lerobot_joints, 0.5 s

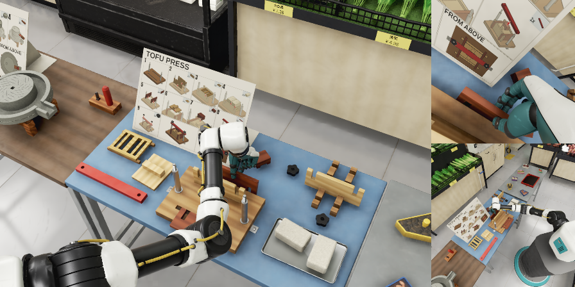R joints 21 51 69 38 -80 31, 419 -618 62, -23 24 -94, 65 -69 -33, 10, tips 15 30 125, 24 55 126, 7 54 126, -10 40 66, -22 39 60. Torso joints 357. Base. Camera -405 -348 1228, 63 -16 -76, -29 -95 -4
{"j1.pos": 21.3, "j2.pos": 50.7, "j3.pos": 69.3, "j4.pos": 37.9, "j5.pos": -80.4, "j6.pos": 30.9, "grip.pos": 10, "thumb_x.pos": 15.1, "thumb_y.pos": 29.9, "thumb_z.pos": 125.0, "index_x.pos": 23.6, "index_y.pos": 55.2, "index_z.pos": 125.6, "middle_x.pos": 6.6, "middle_y.pos": 54.4, "middle_z.pos": 126.2, "ring_x.pos": -10.3, "ring_y.pos": 40.0, "ring_z.pos": 65.8, "little_x.pos": -21.5, "little_y.pos": 39.3, "little_z.pos": 59.6, "t1.pos": 356.9, "forward.pos": 0.0, "left.pos": 0.0, "turn_left.pos": 0.0}

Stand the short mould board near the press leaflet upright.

{"j1.pos": 15.3, "j2.pos": 50.7, "j3.pos": 80.1, "j4.pos": 32.0, "j5.pos": -76.2, "j6.pos": 39.9, "grip.pos": 0, "thumb_x.pos": 17.3, "thumb_y.pos": 56.3, "thumb_z.pos": 116.0, "index_x.pos": 21.1, "index_y.pos": 40.9, "index_z.pos": 121.1, "middle_x.pos": 5.6, "middle_y.pos": 45.3, "middle_z.pos": 120.5, "ring_x.pos": -10.2, "ring_y.pos": 39.9, "ring_z.pos": 60.4, "little_x.pos": -20.2, "little_y.pos": 39.4, "little_z.pos": 55.3, "t1.pos": 357.0, "forward.pos": 0.0, "left.pos": 0.0, "turn_left.pos": 0.0}
